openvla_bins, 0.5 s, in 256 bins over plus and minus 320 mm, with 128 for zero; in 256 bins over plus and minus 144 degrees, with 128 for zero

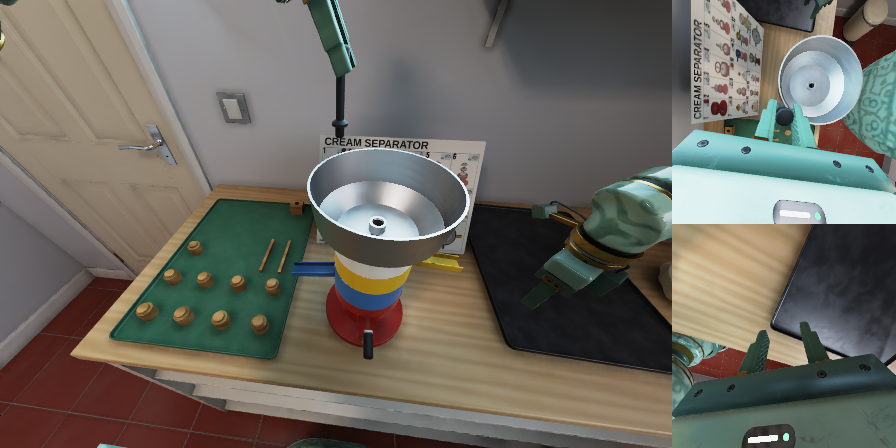R 373 129 411, 0 72 69, 88 -33 35, 44. L 9 -204 280, 41 72 57, -22 68 -70, 21. Base. Head 6 44. Camera 503, 0 -72 -69

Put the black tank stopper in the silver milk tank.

128 128 128 128 128 128 102 148 165 116 128 135 135 34 128 128 128 128 128
